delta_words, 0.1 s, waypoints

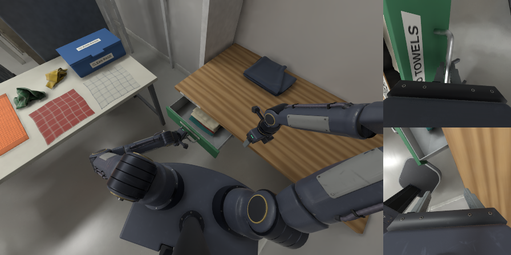R 291 631 262, 0 100 0, 91 0 42, 80. L -37 895 408, 42 80 43, -56 60 -57, 12. Base. Head 15 62. Camera 1583, 0 88 47, 100 0 0

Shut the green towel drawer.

R down 1 tipaway 0 L right 21 up 1 away 21 tipnear 1 tipleft 1 close 3 B499500500 E499500
